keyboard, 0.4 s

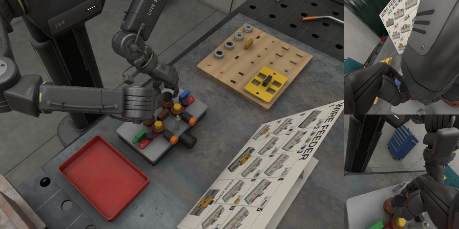R -72 669 479, 0 100 1, 17 -1 99, 15, tips 11 21 104, 14 58 106, 6 38 53, -8 36 47, -18 35 43. L -17 669 544, 0 100 0, -100 0 8, 15, tips 13 -21 104, 14 -58 106, 6 -38 53, -8 -35 47, -18 -35 43. Base. Camera 778, 0 82 58, 100 0 0

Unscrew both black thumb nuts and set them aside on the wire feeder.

R> a3 r15 s1 e1 x15 thumb 1 0 0 L> d1 r15 w2 e1 x15
